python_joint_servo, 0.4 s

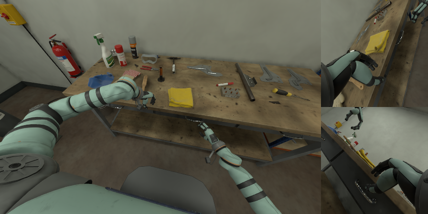R joints -4 31 -27 104 -34 4 56, 428 -143 128, 63 41 -66, 56 35 75, 33, tips 12 16 104, 18 62 105, 4 62 105. L joints 44 57 -44 120 73 -80 56, 454 161 248, 0 0 -100, -86 50 0, 30, tips 13 -18 104, 18 -61 105, 3 -61 105. Torso joints 325. Base. Head 12 48. Camera 94 16 702, 61 14 -78, 21 -98 -1
right.servo_j([-0.063, 0.544, -0.467, 1.817, -0.593, 0.078, 0.986])
right.gripper.move(0.033)
right.move_thumb(0.012, 0.016, 0.104)
right.move_index(0.018, 0.062, 0.105)
right.move_middle(0.004, 0.062, 0.105)
left.servo_j([0.759, 1.001, -0.762, 2.088, 1.275, -1.389, 0.984])
left.gripper.move(0.030)
left.move_thumb(0.013, -0.018, 0.104)
left.move_index(0.018, -0.061, 0.105)
left.move_middle(0.003, -0.061, 0.105)
torso.move(0.325)
base.move(0.000, 0.000, 0.000)
head.move(0.211, 0.839)

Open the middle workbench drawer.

right.servo_j([0.019, 0.248, -0.273, 1.336, -0.714, 0.648, 0.578])
right.move_thumb(0.013, 0.016, 0.104)
left.gripper.move(0.031)
left.move_middle(0.004, -0.061, 0.105)
head.move(0.213, 0.838)
